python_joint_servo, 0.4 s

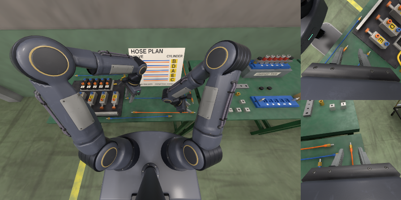R joints -14 45 2 124 -69 73 -9, 338 -268 83, -4 -75 -66, -100 4 1, 42. L joints -21 32 7 105 -30 79 -8, 362 133 180, -24 33 -91, 81 58 0, 42. Torso joints 568. Base. Head 0 60. Camera 40 0 715, 50 0 -87, 0 -100 0
right.servo_j([-0.252, 0.789, 0.032, 2.172, -1.201, 1.276, -0.164])
right.gripper.move(0.042)
left.servo_j([-0.363, 0.561, 0.122, 1.828, -0.532, 1.387, -0.145])
left.gripper.move(0.042)
torso.move(0.568)
base.move(0.000, 0.000, 0.000)
head.move(-0.001, 1.047)

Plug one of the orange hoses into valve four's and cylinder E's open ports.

right.servo_j([-0.241, 0.880, -0.015, 2.194, -1.317, 1.224, -0.071])
left.servo_j([-0.362, 0.560, 0.121, 1.828, -0.531, 1.387, -0.144])
